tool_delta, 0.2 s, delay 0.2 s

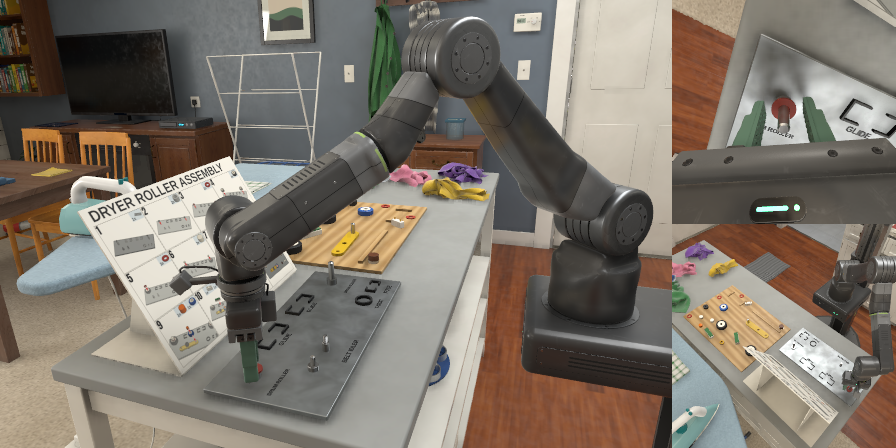R -147 448 658, 0 100 0, -14 0 99, 41. Base. Camera 484, -1 33 94, 100 4 0

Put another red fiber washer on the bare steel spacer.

R499499478500500500500 B500500500
